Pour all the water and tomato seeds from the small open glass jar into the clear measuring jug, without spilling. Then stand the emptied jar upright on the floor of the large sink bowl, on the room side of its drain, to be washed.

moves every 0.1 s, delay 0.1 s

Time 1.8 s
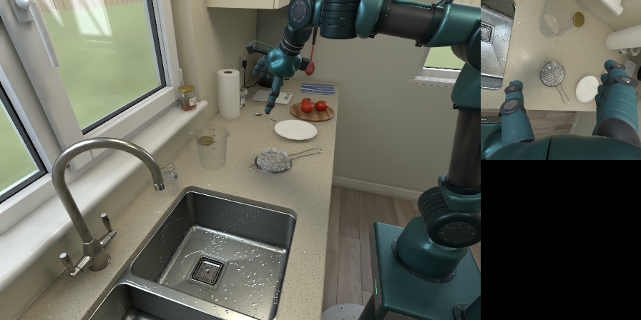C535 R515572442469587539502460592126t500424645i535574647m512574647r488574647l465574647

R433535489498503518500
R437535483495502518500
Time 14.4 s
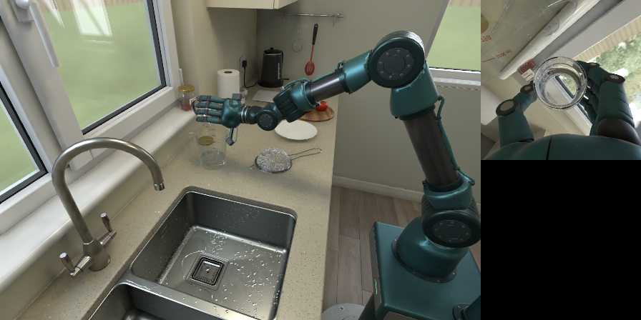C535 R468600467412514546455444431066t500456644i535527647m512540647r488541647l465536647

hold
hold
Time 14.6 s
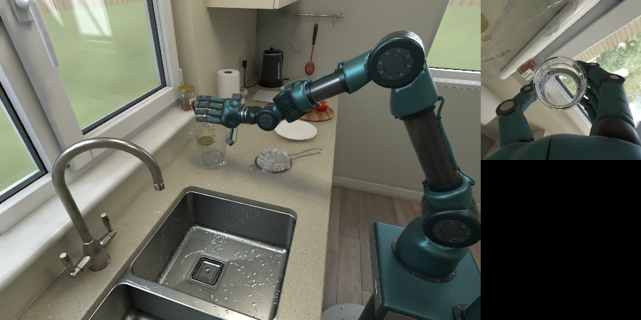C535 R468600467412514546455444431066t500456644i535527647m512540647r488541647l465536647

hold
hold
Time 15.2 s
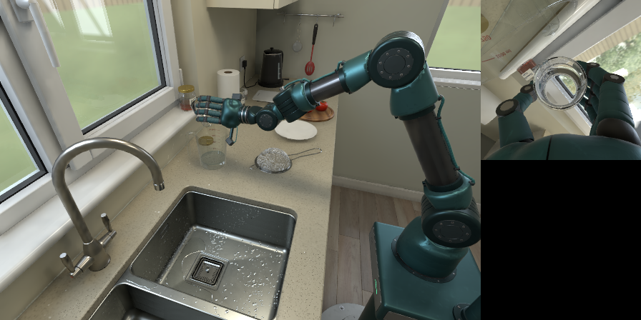C535 R468600467412514546455443431066t500456644i535527647m512540647r488541647l465536647

hold
hold
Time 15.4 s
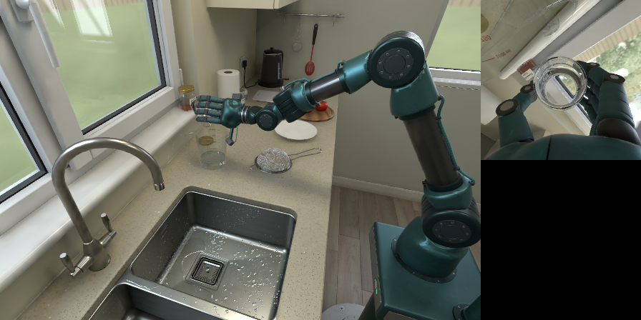C535 R468600467412514546455443431066t500456644i535527647m512540647r488541647l465536647

hold
R500499501498500501500
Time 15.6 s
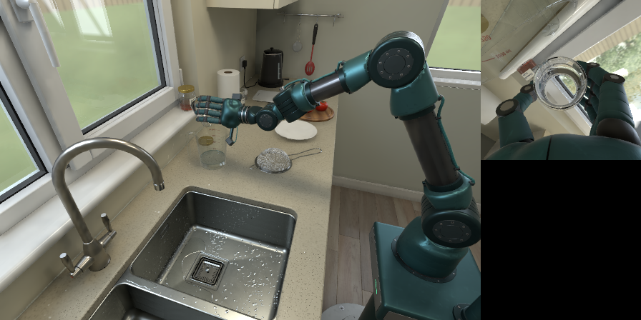C535 R468600467412514546455443431066t500456644i535527647m512540647r488541647l465536647

R500498502495500502500
R500497504491501503500
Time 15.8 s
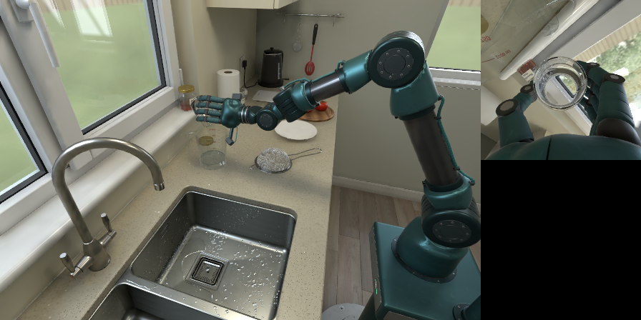C535 R468599467412515545456441433066t500456644i535527647m512540647r488541647l465536647

R500495506486502504500
R500494508480504505500
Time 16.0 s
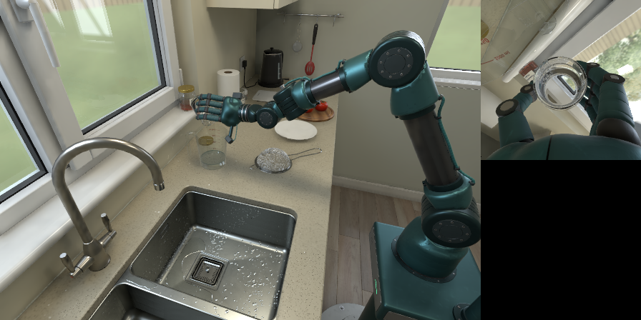C535 R468599468412516545456436437066t500456644i535527647m512540647r488541647l465536647

R500492509476505506500
R500491507474505506500
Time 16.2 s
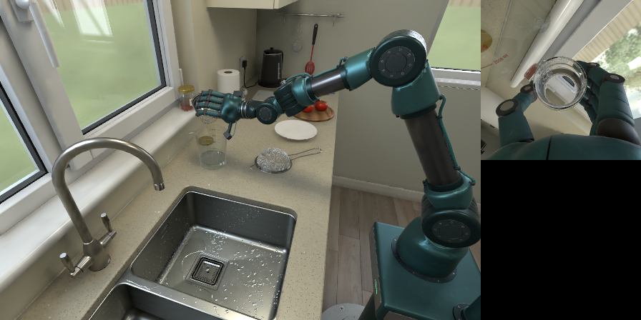C535 R468598470413519545457425449066t500456644i535527647m512540647r488541647l465536647

R501490504473504506500
R504490495472503505500
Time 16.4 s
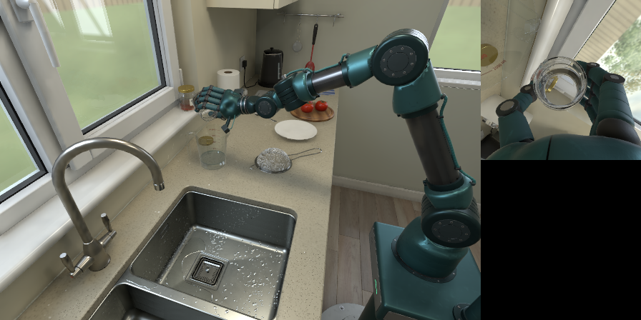C535 R468596471413524544459415466066t500456644i535527647m512540647r488541647l465536647

R506491485472502504500
R510492474472500502500
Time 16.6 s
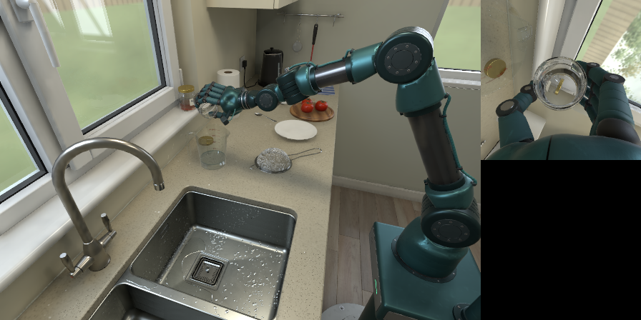C535 R469594470413529540462409484066t500456644i535527647m512540647r488541647l465536647

R512494466472498501500
R514497459471498500500
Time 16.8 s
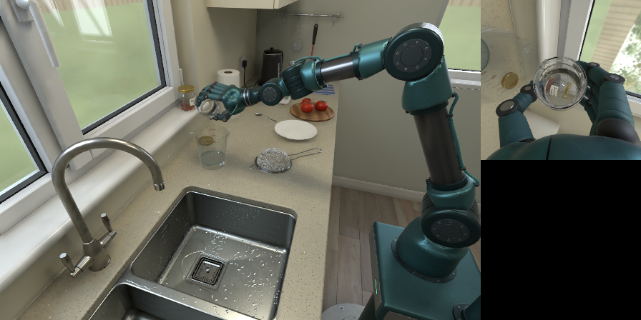C535 R471593464413536534463407503066t500456644i535527647m512540647r488541647l465536647

R515501456471498498500
R516504455472498496500
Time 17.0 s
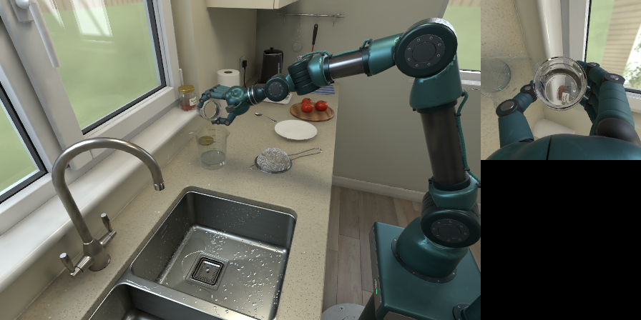C535 R474593452413543522462411526066t500456644i535527647m512540647r488541647l465536647

R516507455472499495500
R515510454472501494500
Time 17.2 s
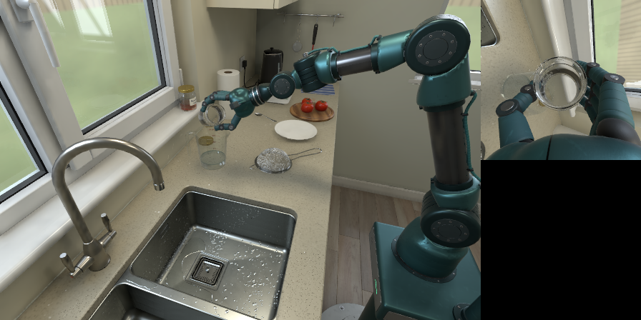C535 R477594445414548515460417539066t500456644i535527647m512540647r488541647l465536647

R514513453472502493500
R514517451472502491500
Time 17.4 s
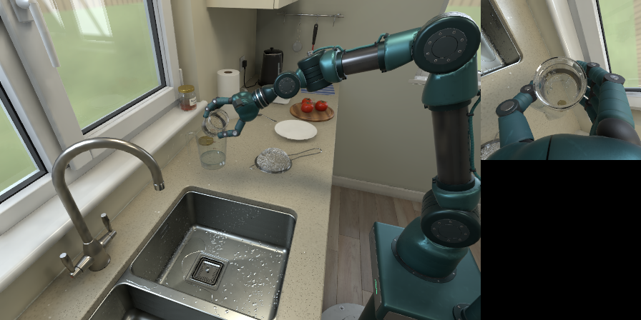C535 R481597433417555503457432559066t500456644i535527647m512540647r488541647l465536647

R514519452473503490500
R513521450473504489500
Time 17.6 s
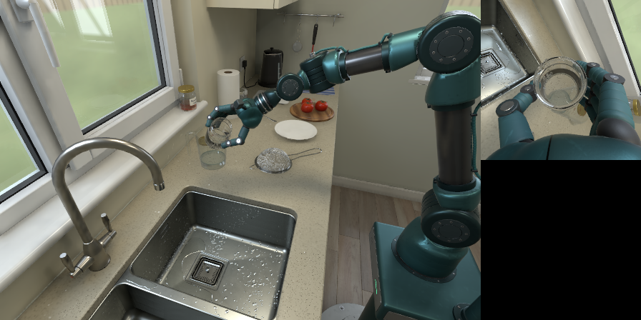C535 R483600426420559496455443569066t500456644i535527647m512540647r488541647l465536647

R512524450474505489500
R511527450476504489500
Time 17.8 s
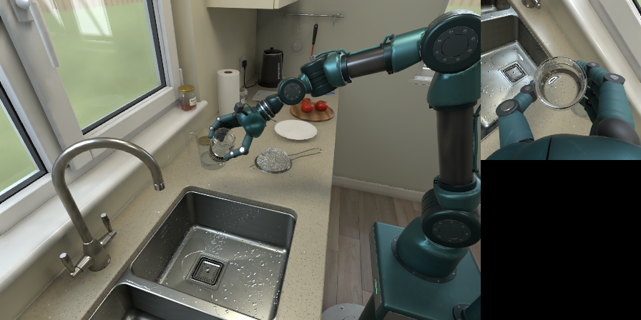C535 R486604415424564487454461580066t500456644i535527647m512540647r488541647l465536647

R510529450478503489500
R509532449482499491500
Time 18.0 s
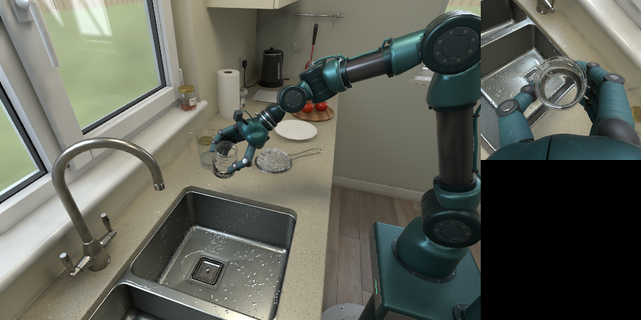C535 R489612402430567476454483587066t500456644i535527647m512540647r488541647l465536647

R509535449486495493500
R508538451491490495500
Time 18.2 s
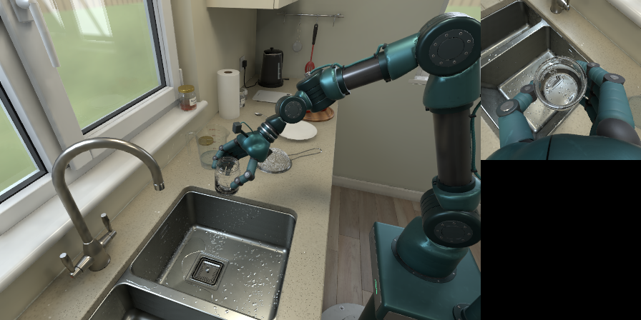C535 R491619391434568467451494587066t500456644i535527647m512540647r488541647l465536647

R506540453495486497500
R504542454498483498500
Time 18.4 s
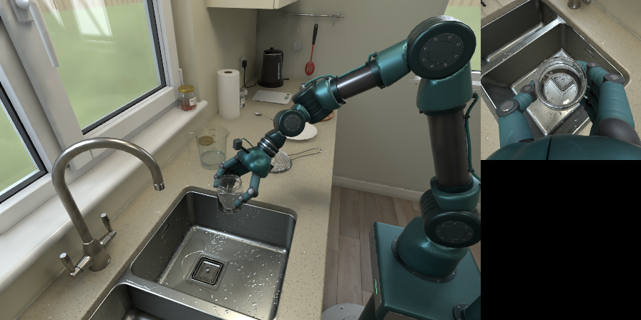C535 R492627381439568459443499582066t500456644i535527647m512540647r488541647l465536647

R503545455499482499500
R502547459500484500500
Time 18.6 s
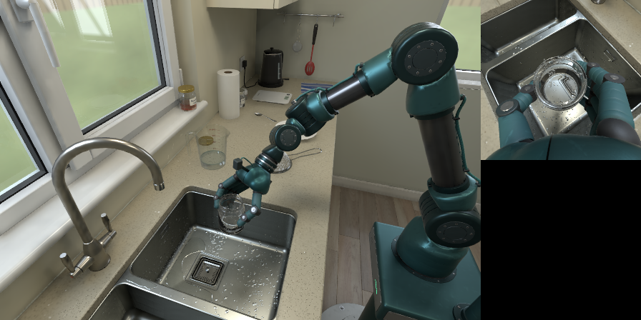C535 R493634374444568453436500576066t500456644i535527647m512540647r488541647l465536647

R501549461500487500500
R501551465500491500500
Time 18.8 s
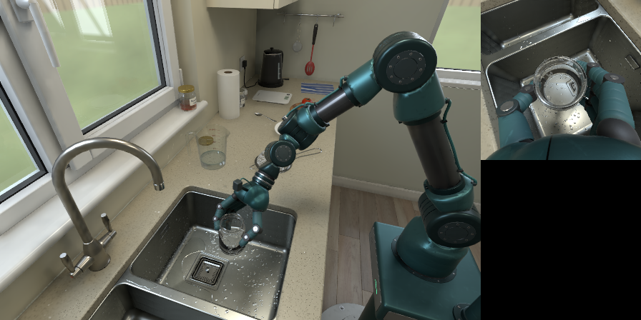C535 R493644365449568447428500569066t500456644i535527647m512540647r488541647l465536647

R500552469500494500500
R500551474
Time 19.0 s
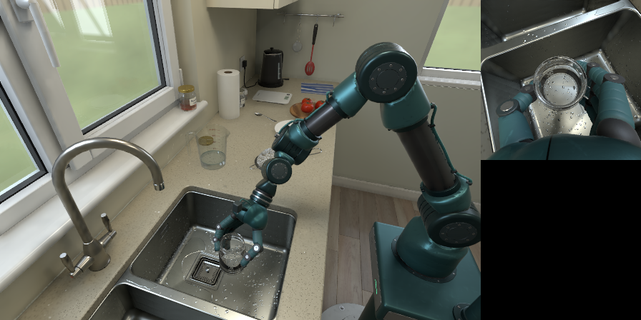C535 R493657356453568444423500564066t500456644i535527647m512540647r488541647l465536647

R500550478
R500546484
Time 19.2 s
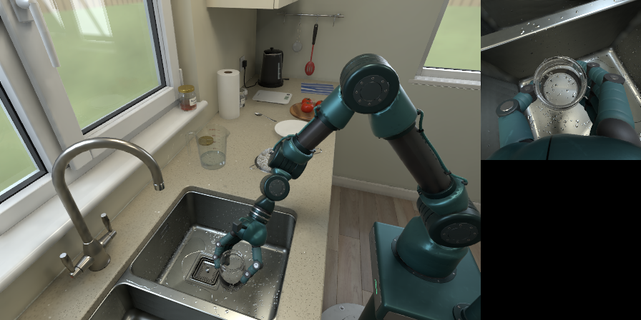C535 R493668351453568443423500563066t500456644i535527647m512540647r488541647l465536647

R499541489
R499536492
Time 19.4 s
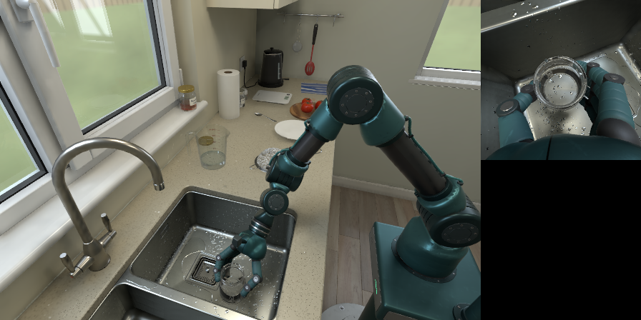C535 R493675349453568444423500563066t500456644i535527647m512540647r488541647l465536647

R500530495
R500522498
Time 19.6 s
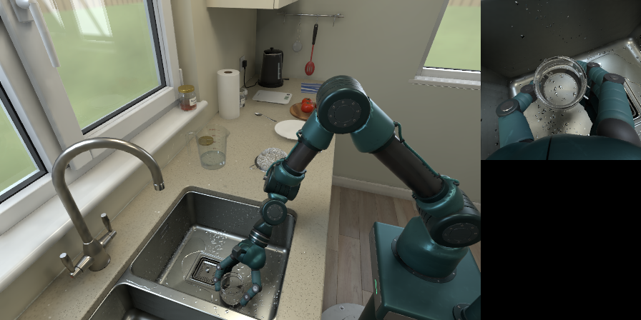C535 R493682348453568444423500563066t500456644i535527647m512540647r488541647l465536647

R500516499
R500510500
